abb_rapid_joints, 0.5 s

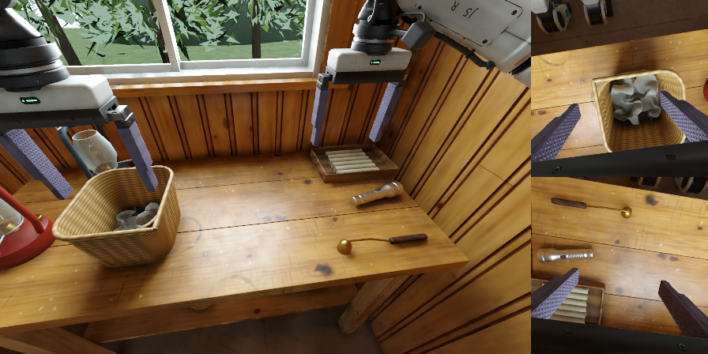R joints 107 35 -83 72 -81 110 -141, 532 -242 238, 0 0 -100, 0 100 0, 128. L joints 100 43 -70 98 102 -115 59, 440 218 230, 0 0 -100, 0 100 0, 128. Torso joints 305. Camera 154 -11 464, 76 -10 -64, -13 -99 0
T_ROB_R: MoveAbsJ [107.2,35.1,-82.9,71.8,-81.4,110.3,-140.9], vmax, fine, tool0;
T_ROB_R: g_MoveTo 128.0;
T_ROB_L: MoveAbsJ [99.9,43.0,-70.0,98.1,102.0,-115.2,59.0], vmax, fine, tool0;
T_ROB_L: g_MoveTo 128.0;
Set_torso [305.0];

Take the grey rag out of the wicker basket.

T_ROB_R: MoveAbsJ [107.2,35.2,-82.9,71.8,-81.4,110.3,-140.9], vmax, fine, tool0;
T_ROB_L: MoveAbsJ [103.0,45.1,-83.1,93.1,101.3,-108.0,50.1], vmax, fine, tool0;
T_ROB_L: g_MoveTo 79.5;
